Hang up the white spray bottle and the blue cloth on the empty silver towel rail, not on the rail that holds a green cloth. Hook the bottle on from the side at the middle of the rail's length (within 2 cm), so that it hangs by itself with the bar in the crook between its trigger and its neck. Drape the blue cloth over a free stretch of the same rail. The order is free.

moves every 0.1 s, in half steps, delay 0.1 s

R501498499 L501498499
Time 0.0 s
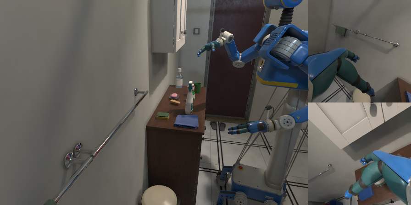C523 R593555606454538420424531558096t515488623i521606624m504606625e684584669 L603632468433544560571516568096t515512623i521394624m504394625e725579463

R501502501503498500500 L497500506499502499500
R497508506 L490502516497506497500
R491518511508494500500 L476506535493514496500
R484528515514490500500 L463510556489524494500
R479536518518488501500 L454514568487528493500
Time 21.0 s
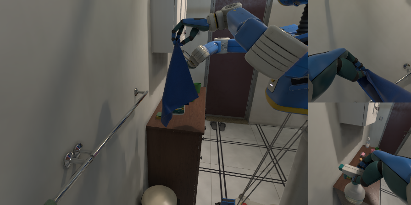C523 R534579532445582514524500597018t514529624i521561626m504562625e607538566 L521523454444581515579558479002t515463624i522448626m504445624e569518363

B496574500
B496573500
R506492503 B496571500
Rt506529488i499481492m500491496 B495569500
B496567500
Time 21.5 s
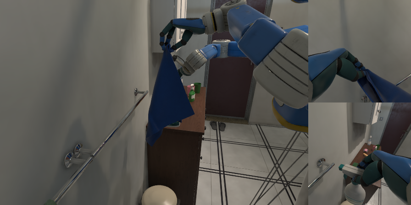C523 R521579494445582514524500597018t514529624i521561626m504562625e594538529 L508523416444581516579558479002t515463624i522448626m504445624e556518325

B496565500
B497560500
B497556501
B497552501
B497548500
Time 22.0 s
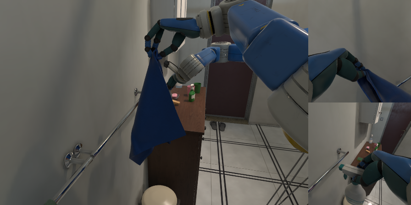C523 R511579466445582514524500597018t514529624i521561626m503562625e583538498 L498523387444581516579558479002t515463624i522448626m504445624e544518294

B497542500
B498537500
B498531500
B498526500
B499520500
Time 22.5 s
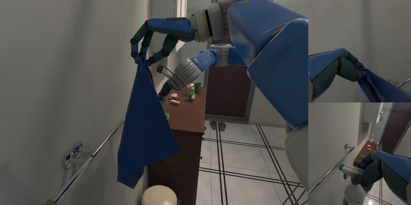C523 R503579444445582514524500597018t515529624i521561626m503562625e576538478 L491523365444581516579558479002t515463624i522448626m504445624e537518274

B499514500
Rt506529489 B500507500
hold
hold
hold
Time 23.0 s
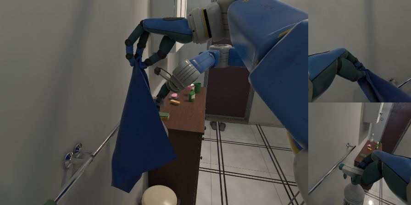C523 R501579439445582514524500597018t515529624i521561626m503562625e574538472 L489523360444581516579558479002t515463624i522448626m504445624e534518268

hold
hold
hold
hold
hold
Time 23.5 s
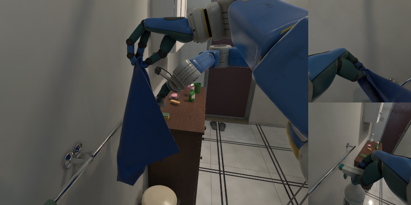C523 R502579440445582514524500597018t515529624i521561626m503562625e574538471 L489522362444581515579558479002t515463624i522448626m504445624e535518267

hold
hold
hold
hold
hold
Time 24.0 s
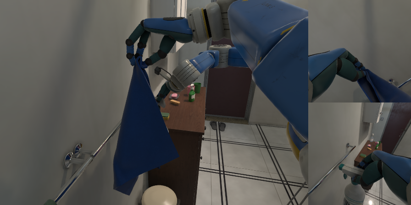C523 R502579440445582514524500597018t515529624i522561626m503562625e574538471 L489523361444581515579558479002t515463624i522448626m504445624e535518267

hold
hold
hold
hold
hold
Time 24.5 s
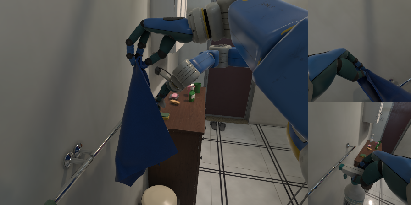C523 R502579440445582514524500597018t515529624i522561626m503562625e574538471 L489523361444581515579558479002t515463624i522448626m504445624e535518267

hold
hold
hold
hold
hold
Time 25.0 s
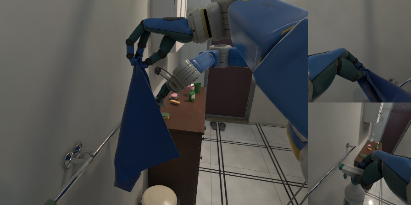C523 R502579440445582514524500597018t515529624i522561626m503562625e574538471 L489523361444581515579558479002t515463624i522448626m504445624e535518267

hold
hold
hold
hold
hold
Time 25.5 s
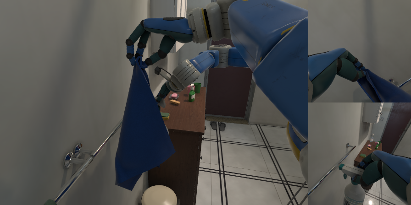C523 R502579440445582514524500597018t515529624i522561626m503562625e574538471 L489523361444581515579558479002t515463624i522448626m504445624e535518267

hold
hold
hold
hold
Rt506529489i498480492
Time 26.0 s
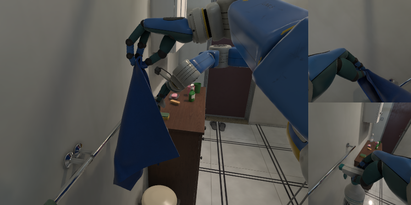C523 R502579440445582514524500597018t515529624i522561626m503562625e574538471 L489523361444581515579558479002t515463624i522448626m504445624e535518267

hold
hold
hold
hold
hold
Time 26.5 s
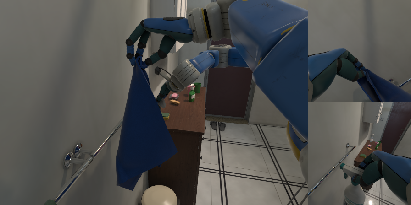C523 R502579440445582514524500597018t516529624i518562626m503561625e574538471 L489523361444581515579558479002t515463624i522448626m504445624e535518267

hold
hold
hold
hold
Rt504529489i501479491m502492497
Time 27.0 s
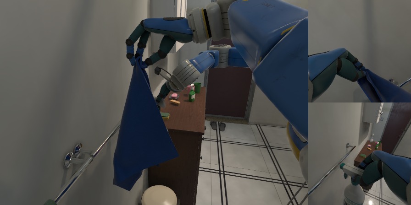C523 R502579440445582514524500597018t516529624i518562626m503561625e574538471 L489523361444581515579558479002t515463624i522448626m504445624e535518267

hold
hold
hold
hold
hold
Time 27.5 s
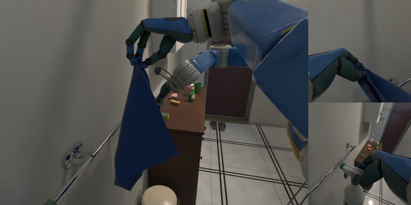C523 R502579440445582514524500597018t515528624i518561625m504561625e574538471 L489523361444581515579558479002t515463624i522448626m504445624e535518267

hold
Rt503530489
hold
hold
hold
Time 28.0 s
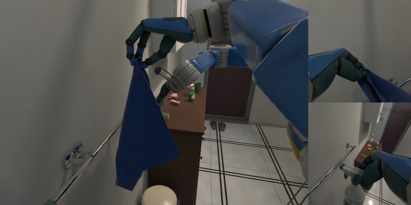C523 R502579440445582514524500597018t514528624i518561625m504561625e574538471 L489523361444581515579558479002t515463624i522448626m504445624e535518267

hold
hold
hold
hold
hold
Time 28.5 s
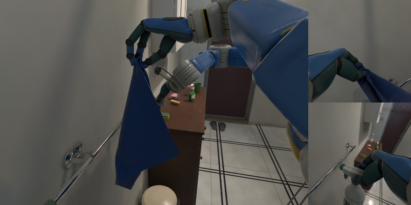C523 R502579440445582514524500597018t514528624i518561625m504561625e574538471 L489523361444581515579558479002t515463624i522448626m504445624e535518267

hold
hold
hold
hold
hold
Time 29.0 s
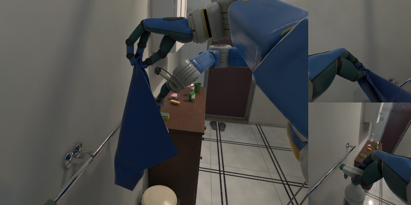C523 R502579440445582514524500597018t514528624i518561625m504561625e574538471 L489523361444581515579558479002t515463624i522448626m504445624e535518267

hold
hold
hold
hold
hold
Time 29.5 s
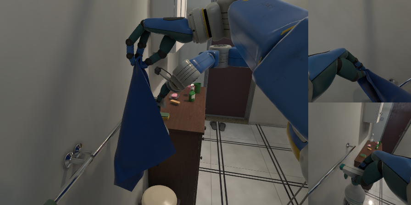C523 R502579440445582514524500597018t514528624i518561625m504561625e574538471 L489523361444581515579558479002t515463624i522448626m504445624e535518267

hold
hold
hold
hold
R497492500
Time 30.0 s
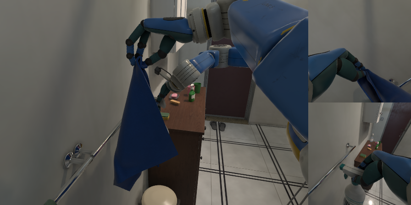C523 R502579440445582514524500597018t514528624i518561625m504561625e574538471 L489523361444581515579558479002t515463624i522448626m504445624e535518267

R486492503e493482493
R467492507e486466483
R450492513e483456477
R442490512e479452467 Le499496501
R442494512499500501500e478464463
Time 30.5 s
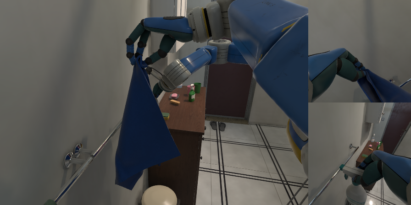C523 R492579442445582514524500597018t514528624i518561625m504561625e571533468 L489522361444581515579558479002t515463624i522448626m504445624e535518267

R441490511
R442488512
R456500510
R470512507
R487520504500500503500
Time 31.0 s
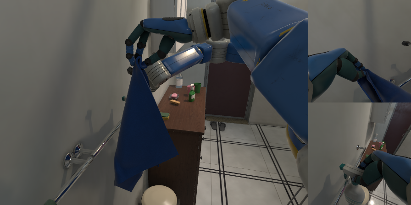C523 R477581445445582514524500597018t514528624i518561625m504561625e566529459 L489523361444581515579558479002t515463624i522448626m504445624e535519267

R500524500501500504500
R510524499501500510500
R513522499503500514500
R514522500504500518500
R514522497504500518500
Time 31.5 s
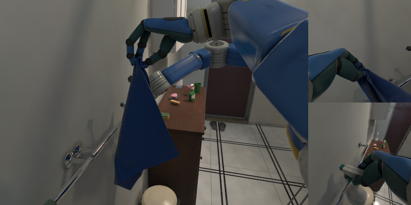C523 R476588445440579515524500597018t514528624i518561625m504561625e565534458 L489523361444581515579558479002t515463624i522448626m504445624e535519267

R513514496503500514500
R510506496501500510500
R507502499
hold
hold
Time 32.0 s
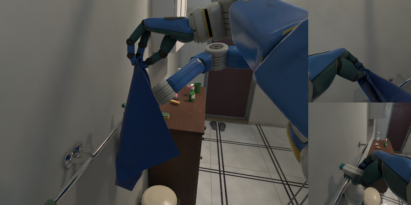C523 R477591445432571517524500597018t514528624i518561625m504561625e566537459 L489522361444581515578558479002t515463624i522448626m504445624e535519267

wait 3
R506500497
hold
hold
R506492500500500500500
hold
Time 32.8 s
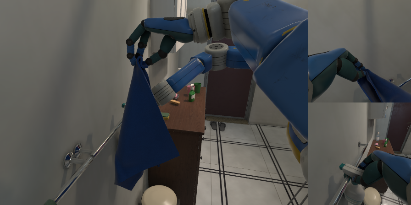C523 R477591444432571517524500597018t514528624i518561625m504562625e566537459 L489522361444581515579558479002t515463624i522448626m504445624e535519267

hold
hold
R506494500
R506492500
hold
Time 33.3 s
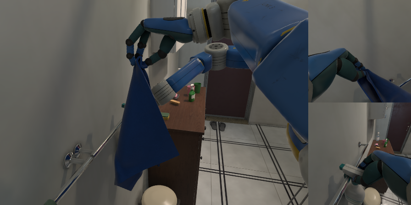C523 R477591445432571517524500597018t514528624i518561625m504562625e566537459 L489523361444581515579558479002t515463624i522448626m504445624e535519267

hold
hold
R506496500t504520494i502485495m500494498
Rt501505499i501497499m500499499
Rt500499500i499502500m500502500
Rt500497500i499504500m500504500
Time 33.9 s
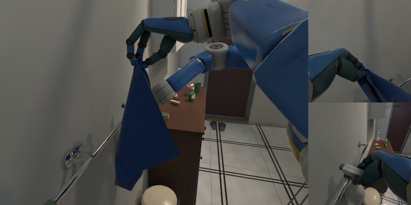C523 R477591445432571517524500597020t514527625i519562625m504562625e566537459 L489522361444581515578558479002t515463624i522448626m504445624e535519267

Rt500494500i499506500m500507500
Rt501482499i501518499m500516499
Rt501486500i502517500m500516500
Rt501492500i503511500
hold
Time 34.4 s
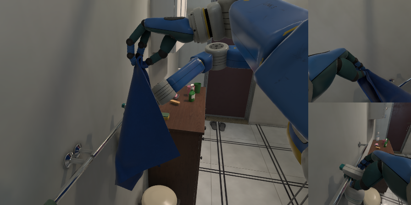C523 R477591444432571517524500597053t515512624i519580625m504580625e566536460 L489522361444581515578558479002t515463624i522448626m504445624e535519268

hold
R507496501t500499500i501502500m500502500
R516494499
R527484496t500494500i500507500m500506500 L504494504
R544466493500498500500 L501490513
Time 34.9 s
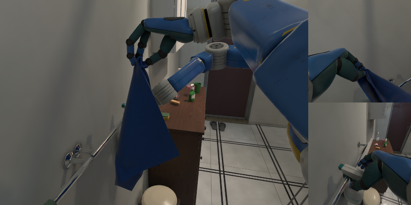C523 R478590444432571517524500597058t515510625i521583625m504584625e566536460 L489522361444581515579558479002t515463624i522448626m504445624e535519268

R559452495500492500500t500493500i500507500m500507500 L496482527500500503500
R566452502500484497500t500494500i500506500m500506500 L488472551501500507500
R566460510501474496500t500494500i500506500m500506500 L483464568501500507500
R558474519503468494500 L481460578501500507500
R549486524501464493500t500496500i500503500m500504500 L480460579501500510500
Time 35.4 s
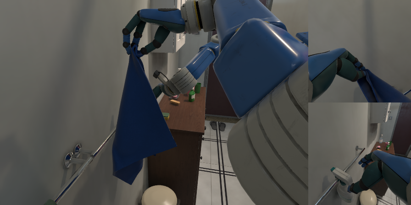C523 R493581443431572508510499599079t515500625i521594625m504594625e574528472 L486517372441579516577561480002t515463624i522448626m504445624e527519278

R545490523500464494500 L478458578501500510500
R544492521501464496500t500497500i500503500m500503500 L477458573503500508500
R544492521501464496500i500502500 L470460572503500508500e478486572
R544492524503462494500t500497500i500503500m500503500 L459468569503502511500
R544492524501462493500 L445476563503502511500
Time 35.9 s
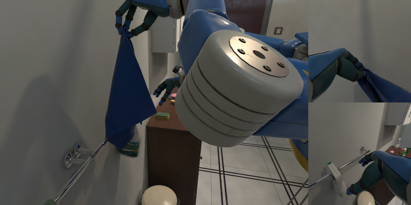C523 R504579449435575487478498598087t515496625i521598625m504598625e591522487 L478507392436575517572567481002t515463624i522447626m504445624e519517299

R542494523501464493500t501497500i500502500m500503500 L432486556504500510500
R541496521501464496500 L423492548503500508500
R541496519501464496500t500498500i500502500m500503500 L421502539503500508500e493510538
R541494519501464496500 L419512535503500508500e494514534
R541490519501464496500t500498499i500502499m500503500 L432528528503502508500
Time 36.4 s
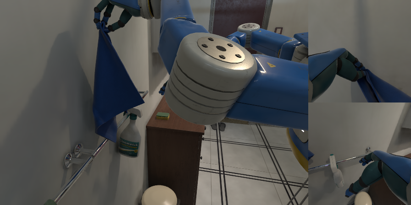C523 R515578454447579469447498585096t515492624i521602625m504602625e613519496 L459505406431570518567572482002t515463624i522447626m504445624e516518312

R541492519501462493500 L456556515501502504500
R540494517501464493500t500497499i500503499m500503500 L482576501
R537492517501466496500 L494590494501500499500
R532492516501470496500t500498500m500502500 L497590494500500497500e497540489
R523492511500476497500 L499590496
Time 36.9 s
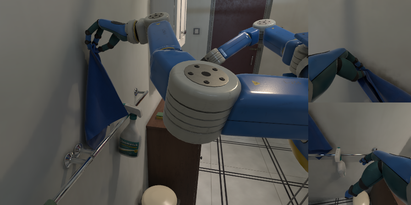C523 R525577459463581456423500564096t515488623i521604625m504606625e632515499 L450523409430569519566573483002t515463624i522447626m504445624e514527315

R513494504501484499500 L501584499500500497500
R507496501 L501586499
L501578496500500497500
L503554494e501526496
L503530497499500499500e500510503
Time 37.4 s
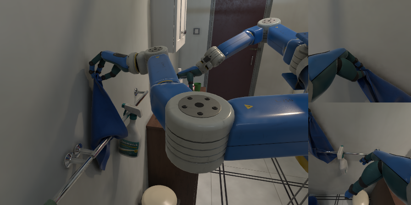C523 R527577461468582453417500556096t515488623i521605624m504606626e638513498 L450545409431570519568571482002t515463624i522447626m504445624e514539313

L504510499
hold
hold
hold
hold
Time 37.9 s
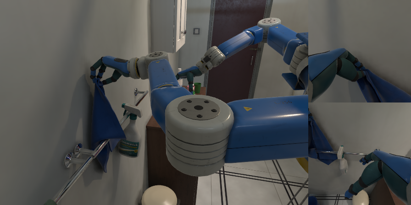C523 R528577460468582453418500557096t515488623i521605624m504606626e638513498 L450548410432571518568571482002t515463624i522447626m504445624e514540313

hold
R500498494 L500498494
R499498493 L497498492
hold
hold
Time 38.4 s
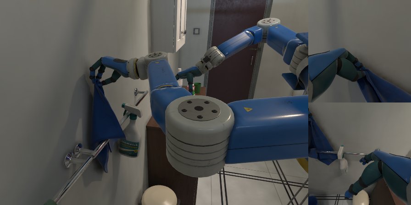C523 R527577460468582453418500557096t515488623i521605624m504606626e637513498 L450548409432571518568571482002t515463624i522447626m504445624e514540313

hold
hold
hold
hold
hold
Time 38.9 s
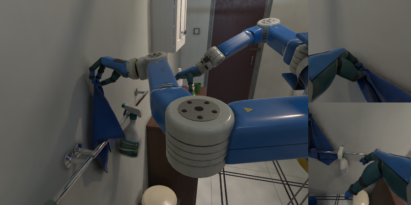C523 R527577460468582453418500557096t515488623i521605624m504606626e637513498 L450548409432571518568571482002t515463624i522447626m504445624e514540312

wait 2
L501508496
L501522496
L504546493
L507564490
L518572487e506536489
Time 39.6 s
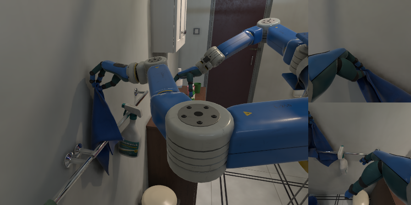C523 R527577460468582453418500557096t515488623i521605624m504606626e637513498 L450553408432571518568571482002t515463624i522447626m504445624e514543312

L533562487e507532484
L558536482e506518480
R503498497 L576512478
L585502475
L584510476
